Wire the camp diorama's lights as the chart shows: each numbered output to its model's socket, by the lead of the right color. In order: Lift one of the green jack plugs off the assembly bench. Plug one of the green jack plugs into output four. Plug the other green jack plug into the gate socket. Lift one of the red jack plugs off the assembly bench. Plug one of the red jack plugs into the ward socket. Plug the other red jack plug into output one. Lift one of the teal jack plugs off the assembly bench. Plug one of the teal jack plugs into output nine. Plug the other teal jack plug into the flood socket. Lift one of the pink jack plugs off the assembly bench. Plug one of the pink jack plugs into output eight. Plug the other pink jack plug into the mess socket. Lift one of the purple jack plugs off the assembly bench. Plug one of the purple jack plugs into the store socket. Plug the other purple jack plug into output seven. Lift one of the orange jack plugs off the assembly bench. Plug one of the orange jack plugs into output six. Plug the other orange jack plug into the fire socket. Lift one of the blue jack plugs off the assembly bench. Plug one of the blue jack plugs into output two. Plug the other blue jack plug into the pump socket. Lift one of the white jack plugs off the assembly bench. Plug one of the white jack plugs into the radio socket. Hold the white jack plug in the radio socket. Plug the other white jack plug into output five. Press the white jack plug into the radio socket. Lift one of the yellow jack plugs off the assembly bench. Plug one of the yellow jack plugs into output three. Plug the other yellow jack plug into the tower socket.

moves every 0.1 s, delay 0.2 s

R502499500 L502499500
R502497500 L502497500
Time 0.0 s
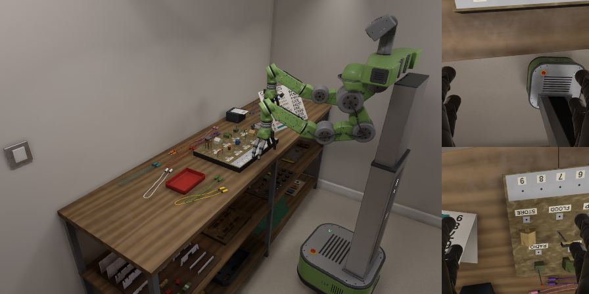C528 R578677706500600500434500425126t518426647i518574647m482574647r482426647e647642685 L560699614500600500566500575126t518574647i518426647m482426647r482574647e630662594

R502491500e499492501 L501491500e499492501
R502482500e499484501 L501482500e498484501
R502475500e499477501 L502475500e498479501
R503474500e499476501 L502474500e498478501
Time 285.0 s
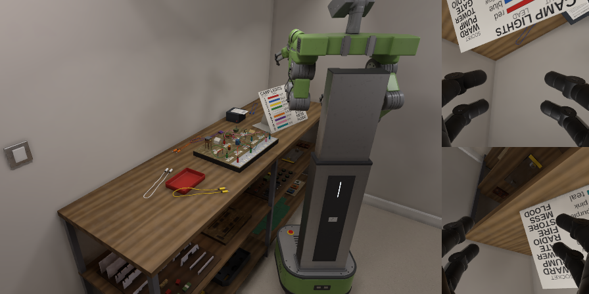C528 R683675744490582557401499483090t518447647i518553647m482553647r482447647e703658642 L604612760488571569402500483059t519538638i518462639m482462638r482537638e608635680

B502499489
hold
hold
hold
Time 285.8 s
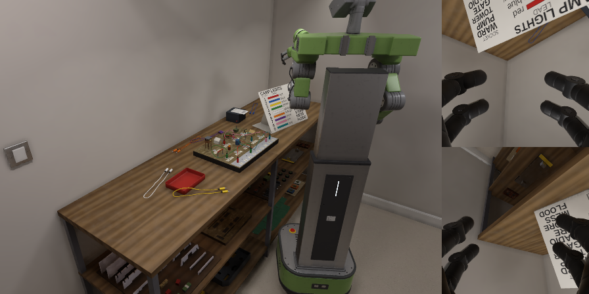C528 R693675744494582557400500490090t518447647i518553647m482553647r482447647e706658640 L615612765493571570400500490059t519538638i518462639m482462638r482537638e614635685

hold
hold
Lt500503502i500498502m500498502r500503502
Lt500511506i500489506m500489506r500512506
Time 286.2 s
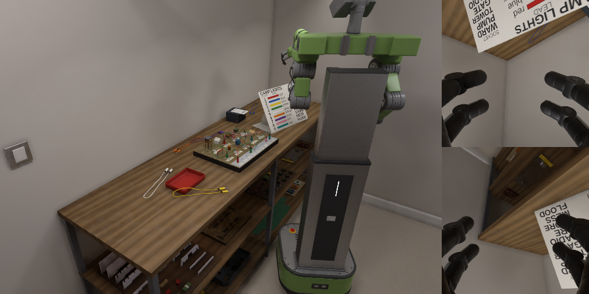C528 R693675744494582557400500490090t518447647i518553647m482553647r482447647e706658640 L615612765493571570400500490059t519538638i518462639m482462638r482537638e614635685

Lt500521509i500477509m500477509r500523509
Lt500528507i500471507m500471507r500529507
Lt500524502i500475502m500475502r500525502
hold
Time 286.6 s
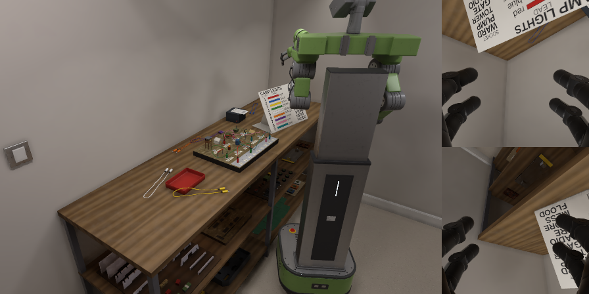C528 R693675744494582557400500490090t518447647i518553647m482553647r482447647e706658640 L615612765493571570400500490092t519554646i518446646m482445646r482555646e614635685

Lt500507499
hold
hold
L498501499500499499500t500499500i500501500m500501500r500499500
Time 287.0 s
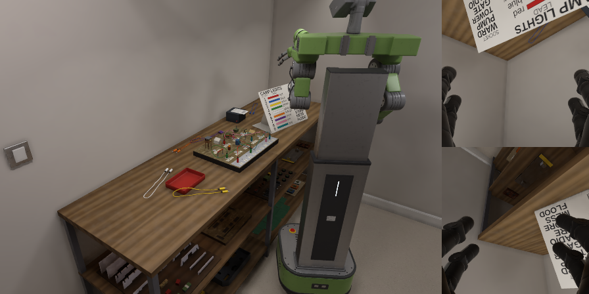C528 R693675744494582557400500490090t518447647i518553647m482553647r482447647e706658640 L615612765493571570400500490126t519574647i518426647m482426647r482574646e614635685

L486512501500493494500t500490500i500506500m500506500r500493500
L473523502500486490500t500488500i500512500m500512500r500488500e487513490
L466527501500482488500t500489500i500511500m500512500r500488500e486513487
L464526500500482487500t500492500i500511500m500511500r500489500
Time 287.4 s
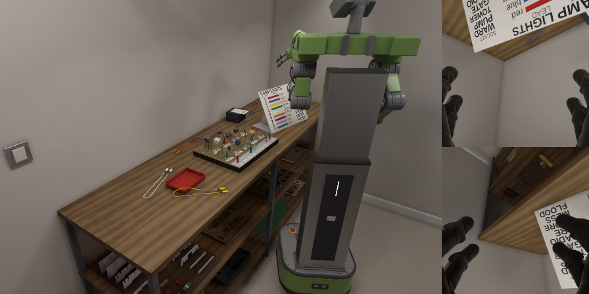C528 R693675744494582557400500490090t518447647i518553647m482553647r482447647e706658640 L611616766492572569402506483122t519569647i518430647m482430647r482569647e613637685

L464526499500482487500t500494500i500511500m500511500r500488500
L464525498500482488500t500495500i500511500m500511500r500488500
L463526497499481488500t500495500i500511500m500511500r500488500
L463525496499481488500t500494500i500511500m500511500r500488500
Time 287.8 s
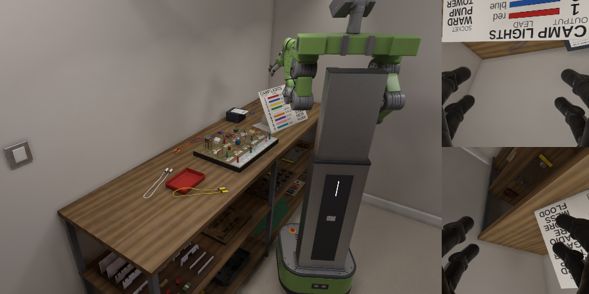C528 R693675744494582557400500490090t518447647i518553647m482553647r482447647e706658640 L596627766488574566413524458097t519558647i518445647m482445647r482555647e606642679

L463524495499482488500t500492500i500511500m500511500r500488500
L464522494499482489500t500492500i500511500m500512500r500488500
L465521493499482489500t500491500i500512500m500512500r500488500
L465522492499482488500t500491500i500512500m500512500r500488500
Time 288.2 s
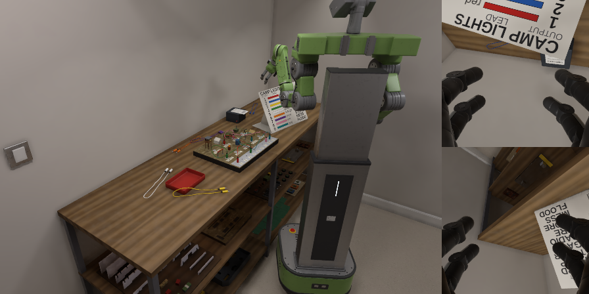C528 R693675744494582557400500490090t518447647i518553647m482553647r482447647e706658640 L581637765485577562430536438079t519551647i518456647m482456647r482542647e601646675

L464522491499481488500t500491500i500512500m500512500r500488500
L464521491498481488500t500490500i500513500m500513500r500488500e489503498
L464521491498482488500t500488500i500512500m500511500r500495500e488502501
L464520490498482488500t500488500i500506500m500506500r500495500e487501501
